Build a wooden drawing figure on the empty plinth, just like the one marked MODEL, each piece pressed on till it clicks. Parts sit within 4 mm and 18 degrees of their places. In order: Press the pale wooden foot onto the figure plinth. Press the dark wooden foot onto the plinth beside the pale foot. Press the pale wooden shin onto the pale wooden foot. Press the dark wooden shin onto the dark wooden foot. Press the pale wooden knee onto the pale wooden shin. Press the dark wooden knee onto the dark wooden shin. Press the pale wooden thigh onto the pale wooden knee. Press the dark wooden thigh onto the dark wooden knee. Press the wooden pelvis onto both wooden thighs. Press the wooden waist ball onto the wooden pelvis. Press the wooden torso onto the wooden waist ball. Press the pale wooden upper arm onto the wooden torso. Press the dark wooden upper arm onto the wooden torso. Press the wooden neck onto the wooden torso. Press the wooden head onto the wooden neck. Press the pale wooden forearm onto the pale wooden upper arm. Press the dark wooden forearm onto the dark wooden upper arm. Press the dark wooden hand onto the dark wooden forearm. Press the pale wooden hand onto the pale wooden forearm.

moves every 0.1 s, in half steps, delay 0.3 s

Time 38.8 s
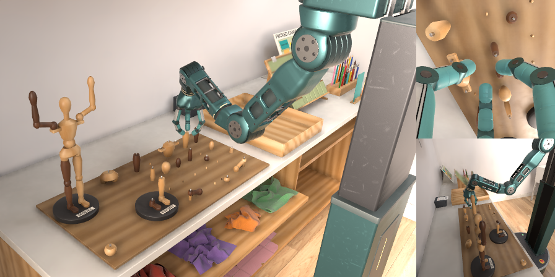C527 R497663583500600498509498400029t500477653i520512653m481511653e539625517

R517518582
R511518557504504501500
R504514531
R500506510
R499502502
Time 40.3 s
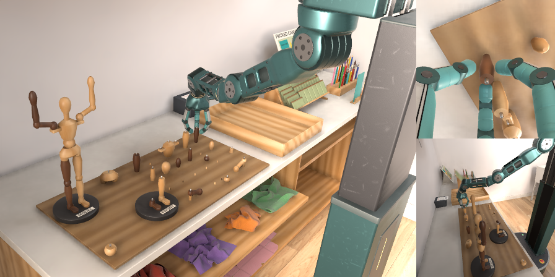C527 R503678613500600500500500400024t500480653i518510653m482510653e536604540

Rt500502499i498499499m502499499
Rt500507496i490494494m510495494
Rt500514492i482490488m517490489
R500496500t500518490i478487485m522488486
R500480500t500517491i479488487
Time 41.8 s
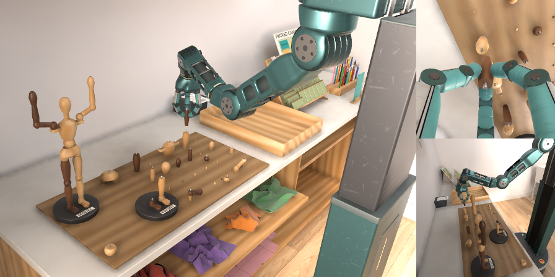C527 R491651594499600501506501400015t500485652i514508652m486508652e532614528

R450468389498492499500
R454476387498492499500
R459484384498492499500
R466494382498492499500
R474504378497492500500
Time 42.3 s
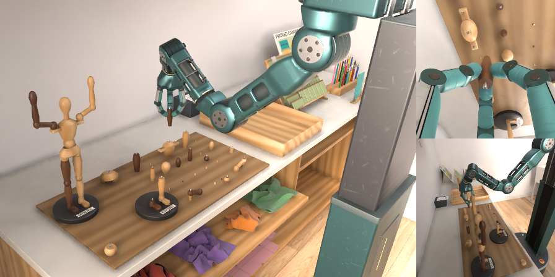C527 R479641568499600501512501401015t500485652i513508652m486508652e527618517

R481512378497492500500
R487522380498492499500
R493532383498494499500
R497540384498494499500
R504548388498494499500
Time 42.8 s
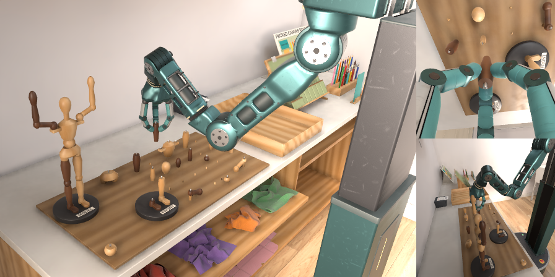C527 R472642534499600501519501402015t500485652i513508652m486508652e525624498

R507558394498494499500
R509564411498494499500
R509566431
R508560458499498502500
R505548481499498502500
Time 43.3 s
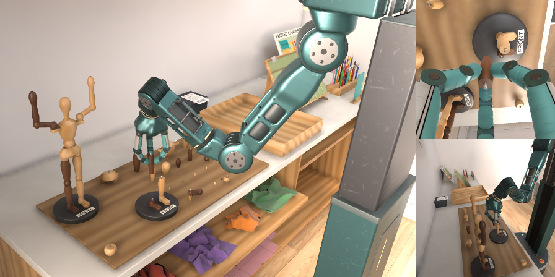C527 R472654507500600500524500403015t500485652i513508652m486508652e531630485

R502526494
hold
R500500500
R500500500
hold
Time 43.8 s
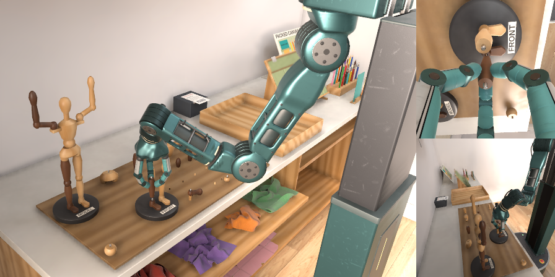C527 R474666499500600500526500403015t500485652i513508652m486508652e539634481

R503502502500500503500
R505504504501500506500
R503504502502500504500
R502506501
R500508500i480490488m521487486
R500510500
R500512500
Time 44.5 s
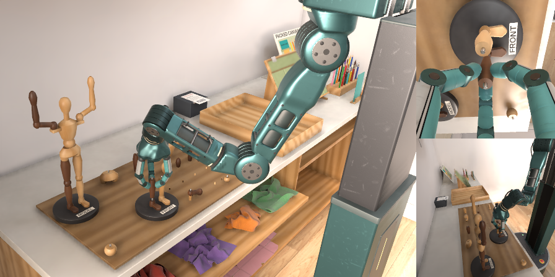C527 R474667500497600501526501403015t500485652i513508652m486508652e541635481

R500512500
R500512500
R501510498
R501510498
hold
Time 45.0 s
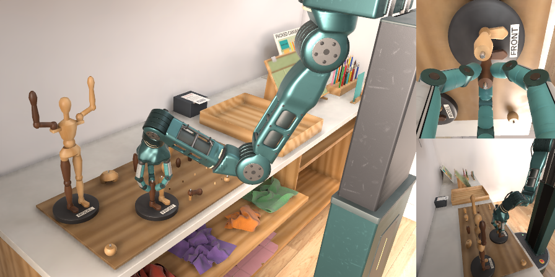C527 R474669500497600501526502403015t500485652i513508652m486508652e542635481

hold
R500502500t500508496i489495495m511493494
R500498500t500499500i499500500m501500500
R500498500i501500500m499500500
Rt500499500i501501500m499501500
Rt500499499i501501499m499501499
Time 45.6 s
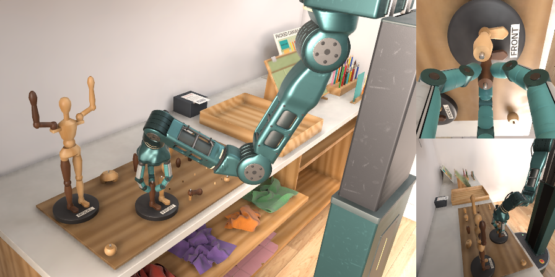C527 R474669500497600501526502403015t500485652i514508652m485508652e542635481

R500496500t500498499i502501499m498501499
R500478500t500494500i504503500m496502500
R500460503
R505456507
R514462511t500497500i503502500m498501500
R533470526500498500500
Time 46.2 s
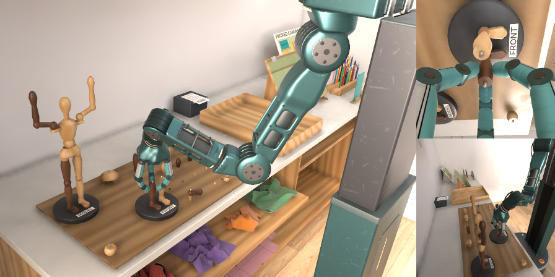C527 R474666500497600501526502403025t500479652i518510652m481511652e541635481

R555480543i502501500
R577490561500496500500
R590500570500494500500
R596512575501494498500
R597522574501494498500
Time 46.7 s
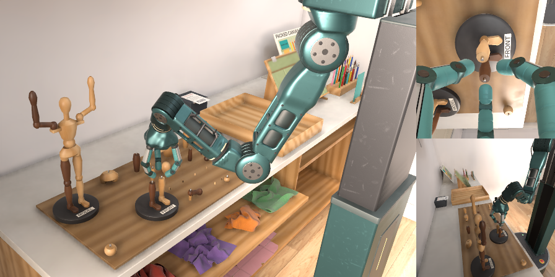C527 R481658505497600501527502404032t500475652i521512652m479512652e543636483

R597530574501496498500
R596538573500496497500
R592544570501496496500
R590548570501498496500
R579550562
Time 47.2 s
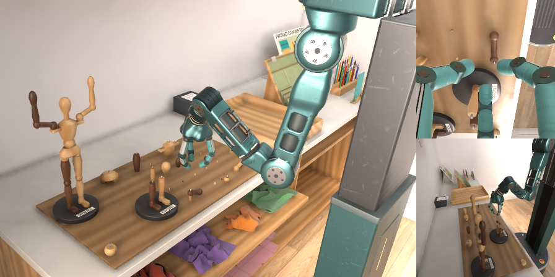C527 R506662524497600500532501405033t500475652i521512652m479512652e563640484

R568548553501498498500
R548540535
R531532522
R514520511
hold
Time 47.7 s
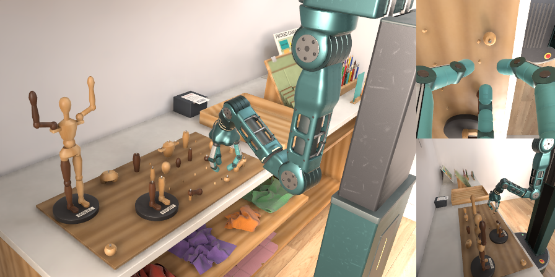C527 R528674541499600499534500406033t500475652i521512652m479512652e574641478

hold
hold
R499518502
R500536503
R502540501
